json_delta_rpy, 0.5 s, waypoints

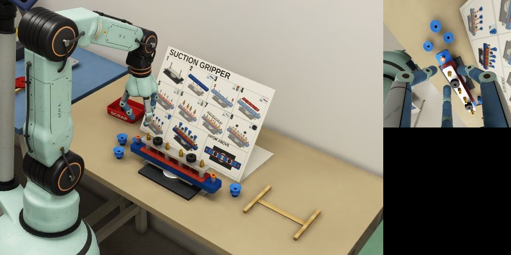R 291 93 1017, -1 0 -100, 74 -67 0, 46, tips 0 -31 147, 27 15 146, -27 16 147. Base. Camera -428 -1112 1966, 49 65 -58, 81 -59 2

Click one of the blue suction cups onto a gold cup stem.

{"arm": {"position": {"x": -8.1, "y": 57.7, "z": -42.4}, "rotation": {"roll": 0.8, "pitch": -0.1, "yaw": 62.4}, "thumb": {"thumb_x": 0.0, "thumb_y": 0.3, "thumb_z": 0.3}, "index": {"index_x": 0.3, "index_y": 0.2, "index_z": 0.1}, "middle": {"middle_x": 0.1, "middle_y": 0.5, "middle_z": 0.2}}, "base": {"forward": 0.1, "left": 0.0, "turn_left": 0.0}}
